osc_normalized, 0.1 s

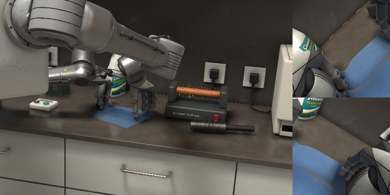R 617 255 929, 3 1 -100, 87 50 3, 64, tips 12 11 134, 25 91 135, 6 91 135, -11 91 131. L 538 394 917, 3 1 -100, -88 -48 -3, 0, tips 17 -40 135, 25 -52 135, 5 -52 135, -11 -51 132. Camera -291 -1160 1529, 52 79 -31, 84 -54 5

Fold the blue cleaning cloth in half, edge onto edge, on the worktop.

[0.000, 0.000, 0.000, 0.000, 0.000, 0.000, -0.23, 0.000, 0.000, 0.000, 0.000, 0.000, 0.000, 0.000, 0.000, 0.000, 0.000, 0.000, 0.000, 0.000, 0.000, 0.000, 0.000, 0.000, 0.000, 1.00, 0.000, 0.000, 0.000, 0.000, 0.000, 0.000, 0.000, 0.000, 0.000, 0.000, 0.000, 0.000]
